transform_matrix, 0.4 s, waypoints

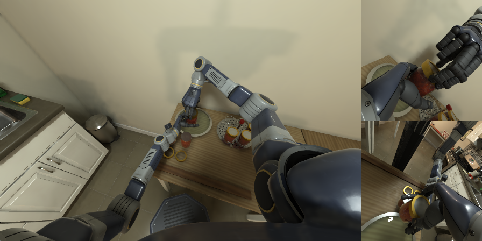R 519 -180 247, 0 0 -100, -75 66 0, 63, tips 15 7 125, 24 84 125, 6 86 125, -10 43 56, -22 42 51. L 521 -198 186, 0 -100 -7, -100 0 0, 87, tips 15 2 125, 21 -100 125, 4 -101 126, -12 -101 122, -27 -95 107. Base. Camera 108 -19 742, 60 -14 -79, -23 -97 0
right matrix: -0.660 -0.751 0.000 0.519 -0.751 0.660 0.003 -0.180 -0.002 0.002 -1.000 0.247; gripper: 0.063; thumb: 0.015 0.007 0.125; index: 0.024 0.084 0.125; middle: 0.006 0.086 0.125; ring: -0.010 0.043 0.056; little: -0.022 0.042 0.051
left matrix: 0.001 -1.000 0.002 0.521 -0.068 -0.003 -0.998 -0.198 0.998 0.001 -0.068 0.186; gripper: 0.087; thumb: 0.015 0.002 0.125; index: 0.021 -0.100 0.125; middle: 0.004 -0.101 0.126; ring: -0.012 -0.101 0.122; little: -0.027 -0.095 0.107
base: 0.000 0.000 0.000

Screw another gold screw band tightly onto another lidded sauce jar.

right matrix: -0.660 -0.751 0.000 0.519 -0.751 0.660 0.003 -0.180 -0.003 0.002 -1.000 0.249; gripper: 0.047; thumb: 0.017 0.044 0.118; index: 0.022 0.066 0.123; middle: 0.007 0.068 0.122; ring: -0.011 0.043 0.056; little: -0.021 0.041 0.051
left matrix: 0.001 -1.000 0.003 0.521 -0.067 -0.003 -0.998 -0.198 0.998 0.001 -0.067 0.187; gripper: 0.075; thumb: 0.015 -0.004 0.125; index: 0.021 -0.092 0.126; middle: 0.004 -0.095 0.126; ring: -0.012 -0.093 0.122; little: -0.027 -0.093 0.108
